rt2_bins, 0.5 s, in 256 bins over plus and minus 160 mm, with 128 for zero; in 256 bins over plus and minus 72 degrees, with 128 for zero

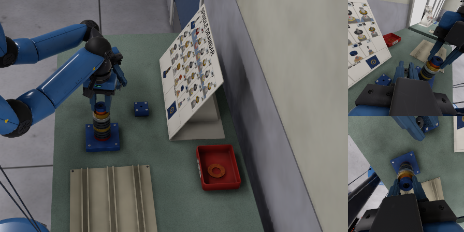R 451 161 1016, 0 0 -100, 98 -21 0, 35. L 518 259 1019, 43 -83 -34, -89 -46 0, 14. Base. Camera 451 -1013 2175, 14 69 -71, 99 -13 6

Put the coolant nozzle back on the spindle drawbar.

0 128 128 129 128 128 103 186 128 128 128 128 128 128 254 128 128 128
